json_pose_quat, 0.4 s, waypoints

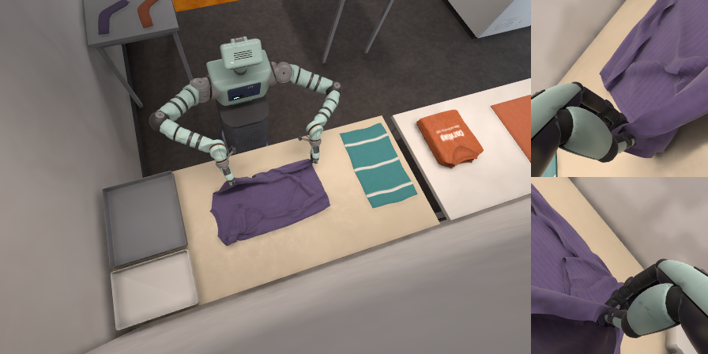R 584 -204 188, 10 1 -100, 99 8 10, 0, tips 13 37 103, 19 47 106, 3 44 104. L 556 277 86, 0 0 -100, -100 1 0, 0, tips 13 -35 103, 17 -48 105, 5 -47 105. Base. Camera 1034 -198 1430, -32 13 -94, 30 95 3
{"right": {"position": [0.584, -0.204, 0.188], "rotation": [0.032, 0.677, 0.734, 0.035], "gripper": 0.000, "thumb": [0.013, 0.037, 0.103], "index": [0.019, 0.047, 0.106], "middle": [0.003, 0.044, 0.104]}, "left": {"position": [0.556, 0.277, 0.086], "rotation": [0.001, -0.705, 0.709, -0.002], "gripper": 0.000, "thumb": [0.013, -0.035, 0.103], "index": [0.017, -0.048, 0.105], "middle": [0.005, -0.047, 0.105]}, "base": [0.000, 0.000, 0.000]}

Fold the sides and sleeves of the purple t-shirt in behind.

{"right": {"position": [0.559, -0.205, 0.188], "rotation": [0.031, 0.677, 0.734, 0.034], "thumb": [0.018, 0.067, 0.085], "index": [0.016, 0.024, 0.093], "middle": [0.004, 0.034, 0.099]}, "left": {"position": [0.533, 0.276, 0.086], "rotation": [-0.001, -0.705, 0.709, -0.001], "thumb": [0.018, -0.065, 0.086], "index": [0.016, -0.024, 0.093], "middle": [0.004, -0.037, 0.100]}, "base": [0.024, -0.001, 0.002]}
